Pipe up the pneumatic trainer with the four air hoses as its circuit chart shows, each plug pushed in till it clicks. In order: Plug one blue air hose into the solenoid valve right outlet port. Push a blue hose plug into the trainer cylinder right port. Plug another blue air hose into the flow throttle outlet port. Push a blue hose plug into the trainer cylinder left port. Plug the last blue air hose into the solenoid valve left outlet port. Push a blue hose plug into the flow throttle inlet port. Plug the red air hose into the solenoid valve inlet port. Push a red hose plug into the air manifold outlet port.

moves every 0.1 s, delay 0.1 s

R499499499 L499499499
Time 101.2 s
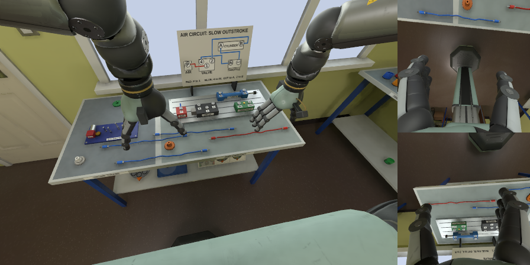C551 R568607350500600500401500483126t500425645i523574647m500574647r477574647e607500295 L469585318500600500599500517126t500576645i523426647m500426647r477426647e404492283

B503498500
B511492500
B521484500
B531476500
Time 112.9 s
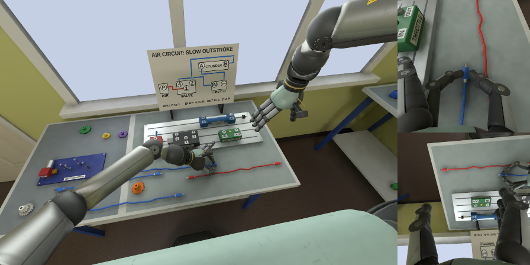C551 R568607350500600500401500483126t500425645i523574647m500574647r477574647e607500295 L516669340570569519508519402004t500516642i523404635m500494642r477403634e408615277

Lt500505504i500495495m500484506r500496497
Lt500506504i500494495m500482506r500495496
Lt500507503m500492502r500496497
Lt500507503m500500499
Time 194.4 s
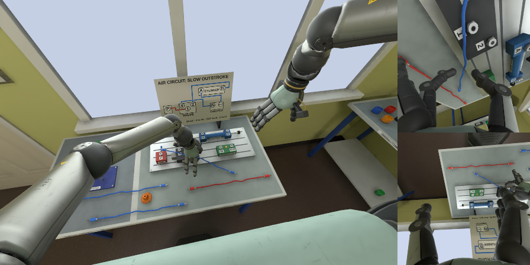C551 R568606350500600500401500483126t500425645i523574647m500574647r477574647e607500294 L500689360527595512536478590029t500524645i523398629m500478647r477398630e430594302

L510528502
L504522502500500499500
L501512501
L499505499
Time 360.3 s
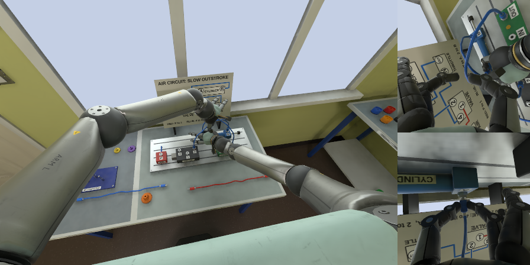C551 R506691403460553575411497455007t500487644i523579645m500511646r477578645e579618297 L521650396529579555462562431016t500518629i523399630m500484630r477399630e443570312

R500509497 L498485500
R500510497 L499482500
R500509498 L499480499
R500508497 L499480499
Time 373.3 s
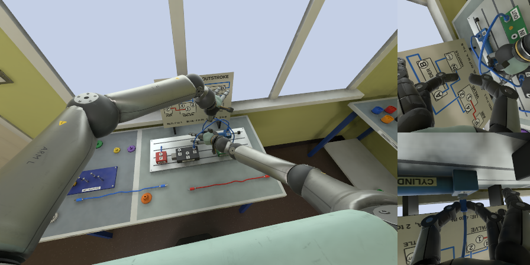C551 R506691401461554574411497455007t500487644i523579645m500511647r477578645e580617296 L521638396529579554462562431017t500518629i523398629m500483630r477398629e440562312

R499494498
hold
R499495498
hold
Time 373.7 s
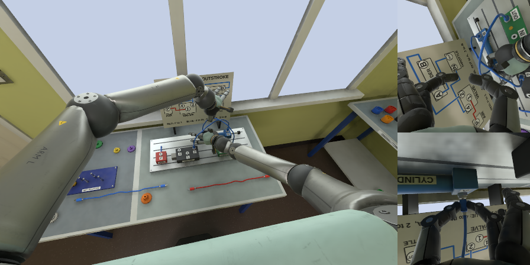C551 R506690401460554574411497455007t500487644i523579645m500511647r477578645e580617296 L521637396529579554462562431017t500518629i523398629m500483630r477398629e440562313

hold
R499495498
hold
R500495498
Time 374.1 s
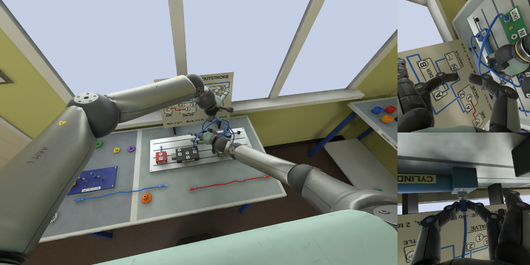C551 R505689402460554574411497455007t500487644i523579645m500511647r477578645e580617296 L521638396529579554462562431017t500518629i523398629m500483630r477398629e440562313

R500497497
hold
hold
hold
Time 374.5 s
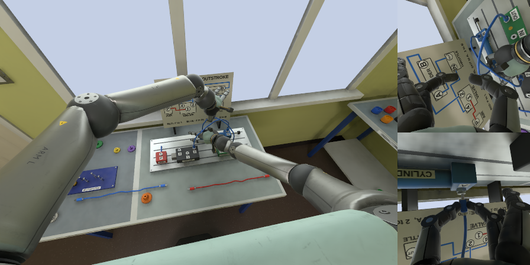C551 R506689402460554575411497455007t500487644i523579645m500511647r477578645e581617296 L521638396529579554462562431017t500518629i523398629m500483630r477398629e440562313

hold
hold
hold
hold
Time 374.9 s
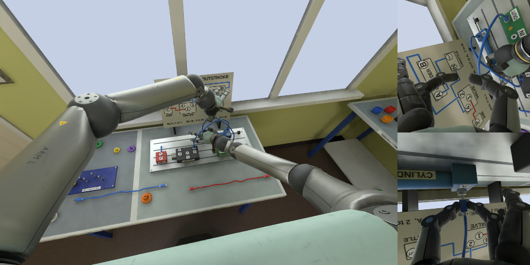C551 R506689402460554574411497455007t500487644i523579645m500511647r477578645e581617296 L521638396529579554462562431017t500518629i523398629m500483630r477398629e440562313

hold
hold
R499499498
R499498498
hold
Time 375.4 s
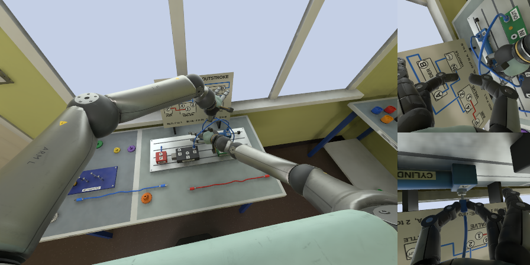C551 R506689402460554574411497455007t500487644i523579645m500511647r477578645e581617296 L521638396529579554462562431017t500518629i523398629m500483630r477398629e440562313

hold
hold
hold
R499496499
R499494499
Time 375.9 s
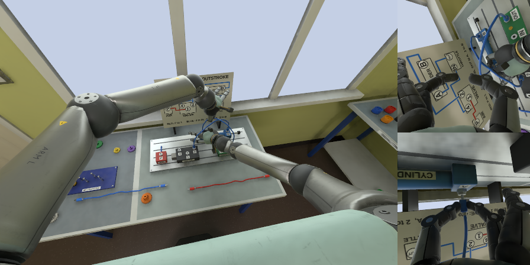C551 R506689402460554574411497455007t500487644i523579645m500511647r477578645e581617296 L521638396529579554462562431017t500518629i523398629m500483630r477398629e440562313

R500494498
R500496499
R499497499
hold
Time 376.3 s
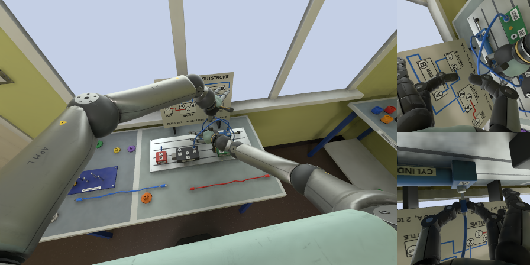C551 R506687402460554574411497455007t500487644i523579645m500511647r477578645e582616296 L521638396529579554462562431017t500518629i523398629m500483630r477398629e440562313

hold
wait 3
R500500498
R500502498
R500502499
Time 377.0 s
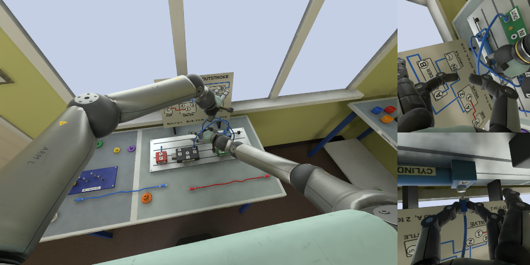C551 R506688402460554574411497455007t500487644i523579645m500511647r477578645e582616296 L521638396529579554462562431017t500518629i523398629m500483630r477398629e440562313

R499502499
R499502499
R500502498
R500502498
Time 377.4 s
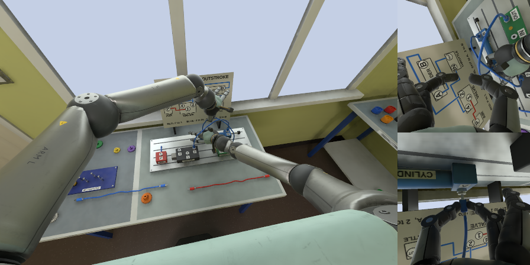C551 R506689402460554574411497455007t500487644i523579645m500511647r477578645e581617296 L521638396529579554462562431017t500518629i523398629m500483630r477398629e440562313

R500503498
hold
hold
hold
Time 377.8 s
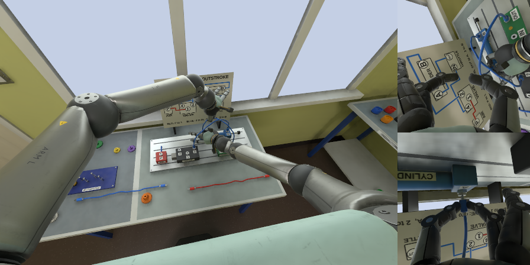C551 R506689402460554575411497455007t500487644i523579645m500511647r477578645e581617296 L521638396529579554462562431017t500518629i523398629m500483630r477398629e440562313

R500503498
R500505498
hold
hold
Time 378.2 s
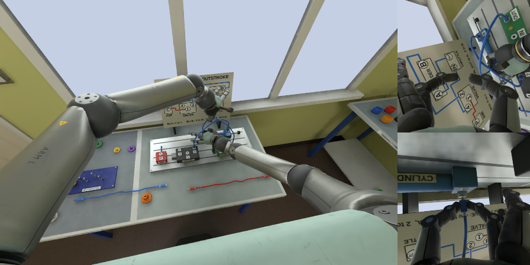C551 R506690402460553575411497455007t500487644i523579645m500511647r477578645e580617296 L521638396529579554462562431017t500518629i523398629m500483630r477398629e441562313

hold
R500503498
R500505498
hold
hold
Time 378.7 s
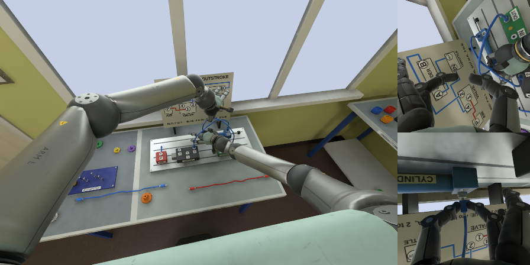C551 R506690402460553575411497455007t500487644i523579645m500511647r477578645e580617297 L521638396529579555462562431017t500518629i523398629m500483630r477398629e441562313

hold
R500505497
R500506497
R500507497
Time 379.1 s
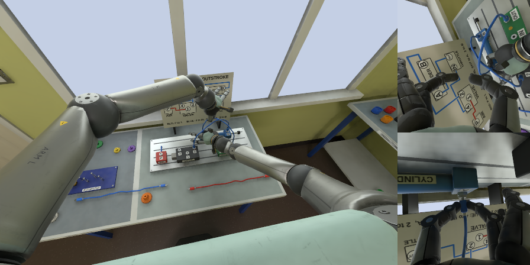C551 R506691402460553575411497455007t500487644i523579645m500511646r477578645e579617297 L521638396529579554462562431017t500518629i523398629m500483630r477398629e441562314

hold
hold
R500507497
R500508497
hold
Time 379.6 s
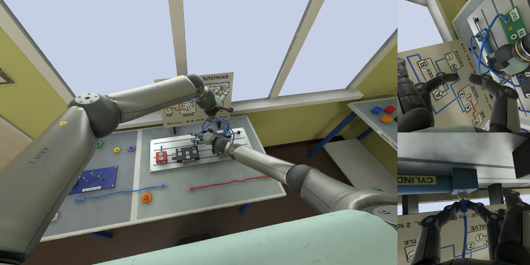C551 R506691403460553575411497455007t500487644i523579645m500511646r477578645e579618297 L521638396529579555462562431017t500518629i523398629m500483630r477398629e441563314

R500507497t500526486m500458470
hold
hold
hold
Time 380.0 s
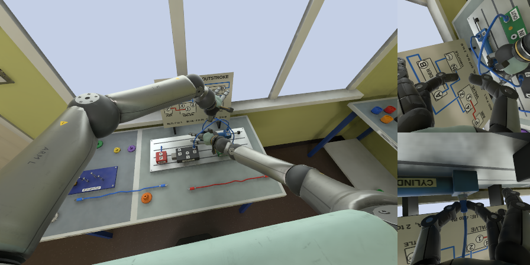C551 R506692403460553575411497455007t500487644i523579645m500511646r477578645e579618297 L521638396529579554462562431017t500518629i523398629m500483630r477398629e441562313

R500506496
R500507496
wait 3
R501509496
R501510496
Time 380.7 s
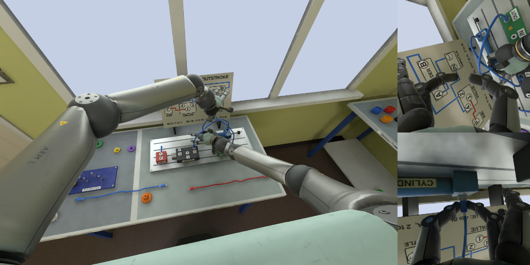C551 R506692403460553575411497455007t500487644i523579645m500511646r477578645e578618297 L521638396529579555462562431017t500518629i523398629m500483630r477398629e441562314

hold
R500511496
hold
Rt500527485
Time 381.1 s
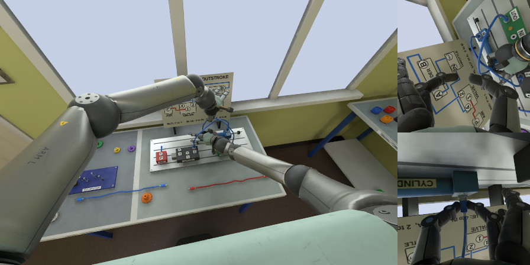C551 R506692403460552575411497455007t500487644i523579645m500511646r477578645e578618297 L521638397529579555462562431017t500518629i523398629m500483630r477398629e441563314

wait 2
R500508496
R500505496
R500502496
R500500497
R500498497
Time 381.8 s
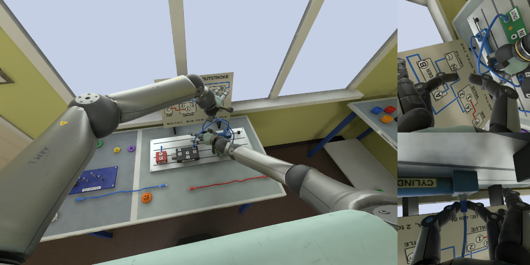C551 R506692402460553575411497455007t500487644i523579645m500511646r477578645e579617296 L521638396529579554462562431017t500518629i523398629m500483630r477398629e441562313

R500497497
hold
hold
hold
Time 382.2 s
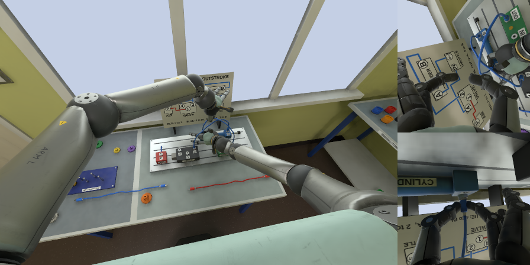C551 R506691402460554574411497455007t500487644i523579645m500511647r477578645e580617296 L521638396529579554462562431017t500518629i523398629m500483630r477398629e440562313

R500497497
R500496498
hold
R500495498
hold
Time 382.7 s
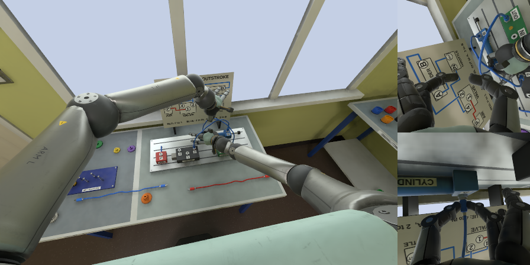C551 R506691401460554574411497455007t500487644i523579645m500511647r477578645e580617296 L521638396529579554462562431017t500518629i523398629m500483630r477398629e440562313

hold
R500497498t500514494m500476488
R500499498t500499500m500499500
Rm500501500
hold
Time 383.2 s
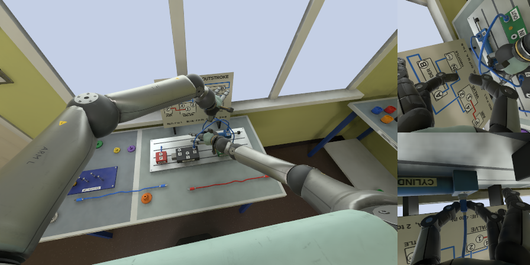C551 R506691402460554574411497455011t500485645i523579645m500513648r477578645e580617296 L521637396529579555462562431017t500518629i523398629m500483630r477398629e440562313

Rt500500499m500500499
Rt500499499
Rt500495500i500502499m500504499r500502499
Rt500490500i500512494m500510499r500513493
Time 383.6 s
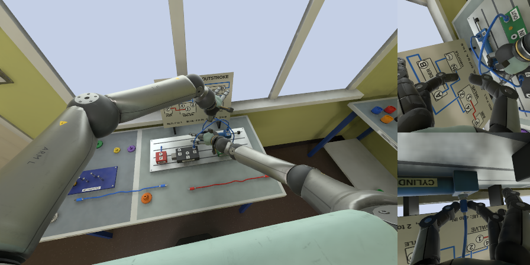C551 R506691402460554574411497455014t500483644i523579644m500515647r477578645e580617296 L521638396529579554462562431017t500518629i523398629m500483630r477398629e440562313

Rt500491501i500514492r500516490
Rt500495501i500514492m500506500r500516489
Ri500513491m500502500r500512491
Ri500510492r500509493
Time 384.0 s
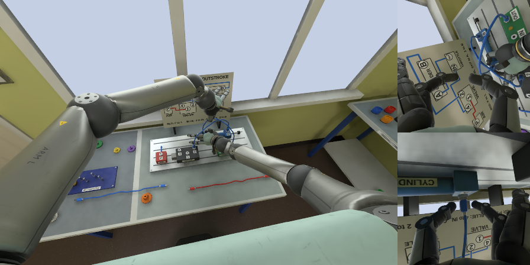C551 R506691402460554574411497455030t500476645i523596635m500523646r477596634e580617296 L521638396529579554462562431017t500518629i523398629m500483630r477398629e440562313

Rr500506496 L498498498
R499496499499502501500i500503497 L496491494
R499493498499503502500i500504496r500502499 L493483490
R499490497498505503500i500504496 L488479483499499500500
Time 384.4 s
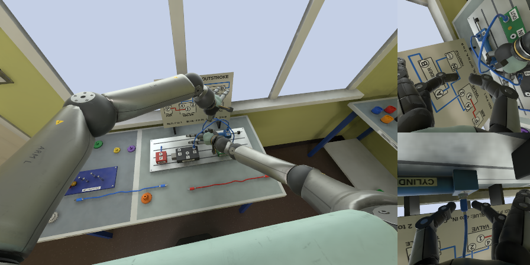C551 R506690402461554575410495457030t500475645i523599632m500523646r477603629e580618295 L520634394529579555462562431017t500518629i523398629m500483630r477398629e437561313

R499489497497506504500 L481480477
R499489498497506505500m500499500 L475487474497498501500
R501491497497506505500 L471497473495497502500
R506493495496505504500 L470502474495496502500e477498496
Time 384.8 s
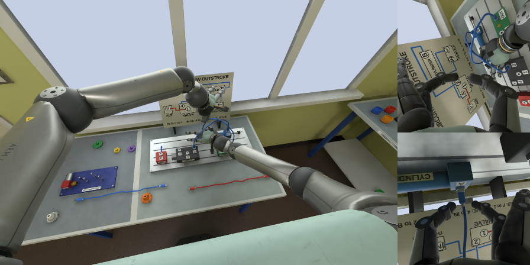C551 R506686401464555575407487465030t500475645i523599633m500523646r477601630e582618294 L510629384526581552464559427017t500518629i523398629m500483630r477398629e425558313

R512495492496503503500 L468503475495496502500
R517496493498501500500 L468504476495497502500
R519498494499500498500 L467505476495497502500e476499493
R519500498501499495500e512495502 L467505477495497502500
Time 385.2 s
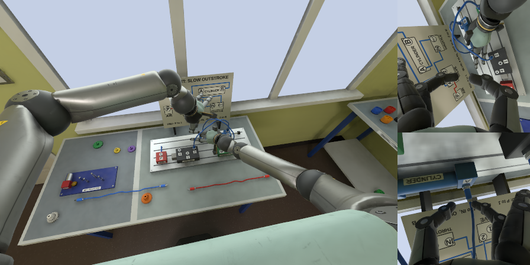C551 R513686398466558574406485469029t500475645i523599633m500522646r477601630e587617292 L496632374521585548466553422017t500518629i523398629m500483630r477398629e413558310

R518502500503499493500 L466506477496497502500
R513503500504498493500 L466507478496497502500
R510501499504497493500 L466505479496497502500e477498490
R507502496503494495500 L466507478495497502500
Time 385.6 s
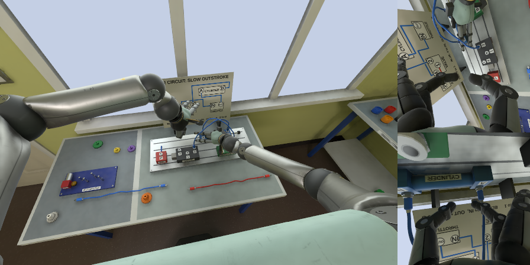C551 R520686399469557576406496465029t500475645i523599633m500522646r477601630e591615292 L482634365517588544469547418017t500518629i523398629m500483630r477398629e402558306

R504501493502493497500 L466507478495497502500
R504501491501492497500 L466508479495496502500
R504501489501492497500 L466508479495496502500
R504500490502492497500 L466510479495496501500e478501485
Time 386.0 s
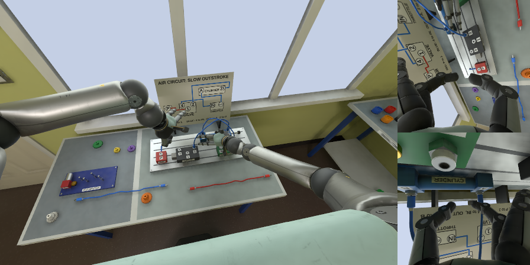C551 R522687396464557573411501455029t500475645i523599633m500522646r477601630e596613291 L467637357512592538472540413017t500518629i523398629m500483630r477398629e392559300

R502501489501491498500 L467512480495496501500
R502500490501491498500 L467513480495496501500
R501499492500492498500 L468514481495496501500
R500498494499492499500 L469515482496495501500
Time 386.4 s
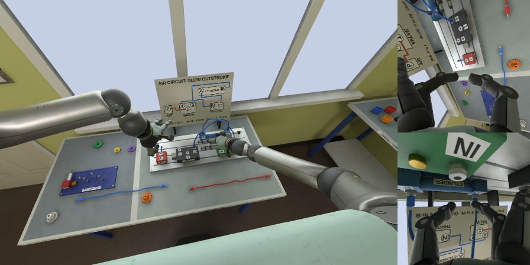C551 R522688392456558569417505444029t500476645i523599633m500522646r477601630e599610291 L452643349509594532477533409017t500518629i523398629m500483630r477398629e382560293

R499499494499491499500 L469517483496495501500
R497499494499491499500 L469518483495496501500e484503484
R496499494498491499500 L469518483495496500500
R495499494498491499500 L469519483496496501500
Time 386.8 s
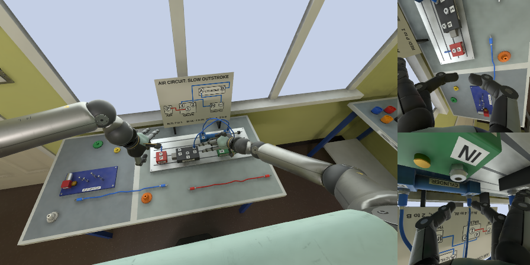C551 R521688389449560561425504433029t500476645i523599633m500522646r477601630e601608293 L439651342506596526483527405017t500518629i523398629m500483630r477398629e375562285

R494498495498492499500 L470521482496496501500
R493498494498492499500 L472522483496496501500
R492498494498491500500 L472523484495496501500
R491499494498491499500 L473525485495495501500
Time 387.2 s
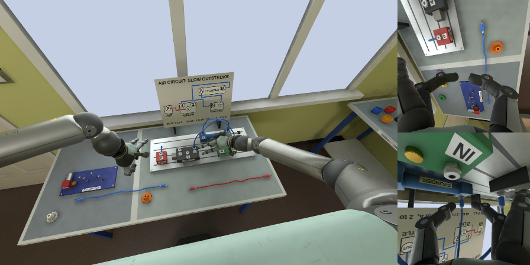C551 R518687387442562553434503425029t500476645i523599633m500522646r477601630e601606296 L427661335503598520488520403017t500518629i523398629m500483630r477398629e370566278

R491499493498491499500 L474527486495495501500
R490498493499491499500 L477528485495495501500e497507492
R490499492499491499500 L478529485495495501500
R489499491498492499500 L481531486496495500500
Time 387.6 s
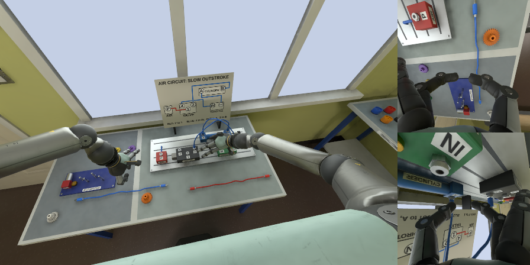C551 R514688385437564544445503416029t500476645i523599633m500522646r477601630e599604299 L416674329500599513496513401017t500518629i523398629m500483630r477398629e368570273

R489500490498492499500 L484533487496494500500
R486500490499491500500 L486534488496493500500
R484502488499491500500 L488535489496494500500
R483503487498491499500 L489536490497494500500e507515504
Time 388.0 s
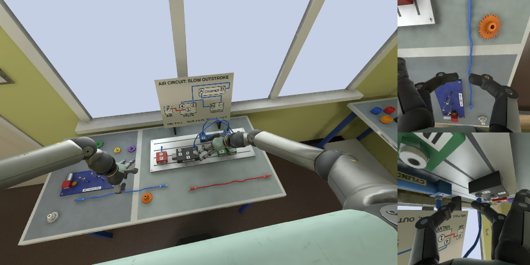C551 R508689380432565534456501410029t500476645i523599633m500522646r477601630e596604302 L409689324500600506505506400017t500518629i523398629m500483630r477398629e369577272

R482502488499492499500 L491535491497494500500
R486502490499494499500 L494527494498496500500
R491501492499496499500 L497519495498497500500
R496500496 L499509497
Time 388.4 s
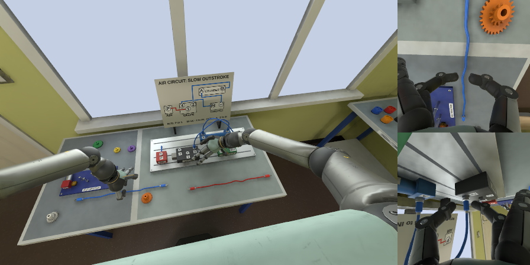C551 R501689376431567526465500406029t500476645i523599633m500522646r477601630e593604304 L406701321499600502511502401017t500518629i523398629m500483630r477398629e372582273

R499500498500499500500
hold
L500499499
hold
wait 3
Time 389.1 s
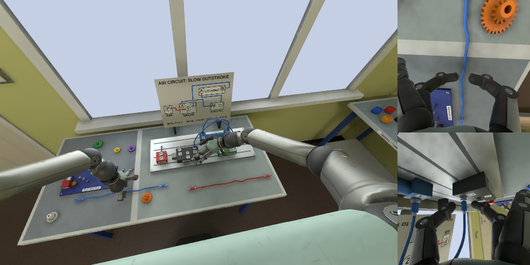C551 R501690376430567525466500406029t500476645i523599633m500522646r477601630e593604305 L406702321499600502512502401017t500518629i523398629m500483630r477398629e372582273

R501499499 L502499499
hold
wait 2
R498499500 L500502499
R495500501 L500506499
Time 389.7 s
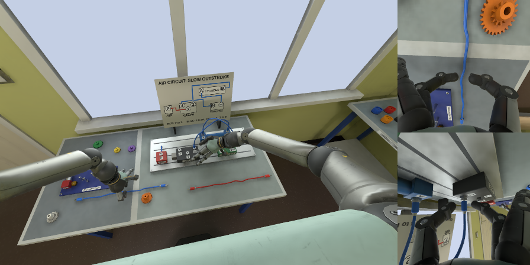C551 R501690376430567525466500406029t500476645i523599633m500522646r477601630e592604305 L407702321499600502512502401017t500518629i523398629m500483630r477398629e373583274

R493500502 L500509499
R491500502 L501512499
R490500502 L501513499
R491500502 L500512499
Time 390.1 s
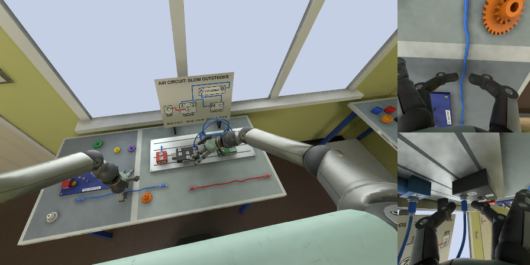C551 R498690377430567525466500406029t500476645i523599633m500522646r477601630e589604306 L407707321499600501512502401017t500518629i523398629m500483630r477398629e375586274

R494499502 L500509499501499500500
R495499501 L501506499
L501502499
L501501499500500500500
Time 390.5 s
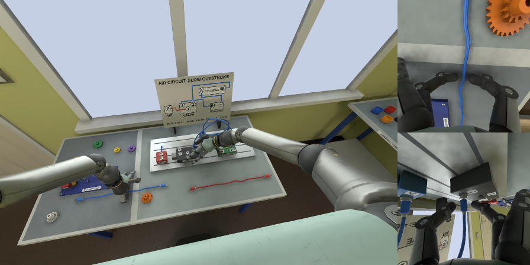C551 R495690378430567525466500406029t500476645i523599633m500522646r477601630e587605307 L407710321499600502513502401017t500518628i523398629m500483630r477398629e376587274

hold
hold
R500500500t500504500m500497500 Lt500496501m500503500
R499500499t500505500m500496500 Lt500495501m500504501
R499500499t500505500m500496500 Lm500504501
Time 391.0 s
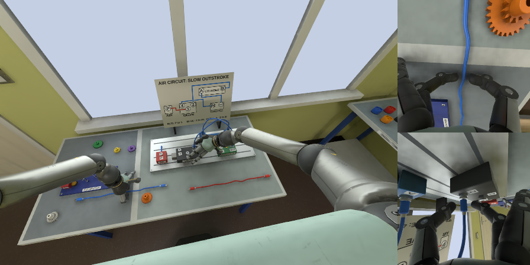C551 R495691378430567525466500406026t500477645i523599633m500521646r477601630e586605307 L407711321499600502513502401014t500516628i523398629m500484630r477398629e376587275

Rt500505500m500496500 Lt500497501m500504501
Rt500505500m500496500 Lt500497501m500505500
Rt500505500m500496500 L500501499m500505500
Rt500505500m500496500 Lt500497500m500505500
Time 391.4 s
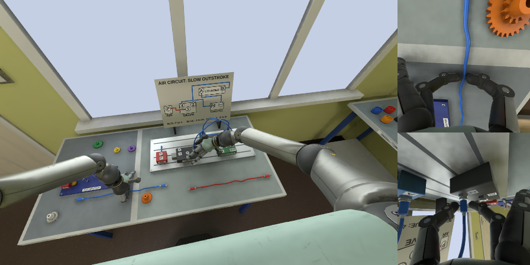C551 R494691378430567525466500406016t500483645i523599633m500516646r477601630e586605307 L407710321499600502513502401005t500512628i523398629m500490630r477398629e376587274

Rt500505500m500496500 Lt500497500m500505500
Rt500500499m500496500 Lt500497500m500505500
Rt500506498i500504497m500492497r500501499 Lt500496500m500505500
Rt500517492i500501499m500476488r500498501 Lt500500499m500501499
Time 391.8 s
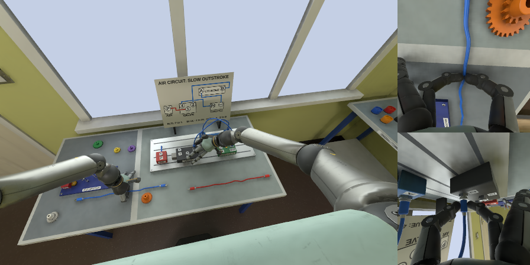C551 R494691378430567525466500406011t500485645i523599632m500513647r477601630e586605307 L407710321499600502513502401001t500511629i523398629m500493631r477398629e375587275

R500499499t500527486i500497502m500464477r500495504 Lt500498498i500502502m500505497r500503502
Rt500529483i500494505m500461473r500493505 Lt500497498i500505504m500506496r500506505
Ri500494505m500461473r500495504 Li500506505m500506497r500506505
Ri500494505r500497502 Li500506505r500506505
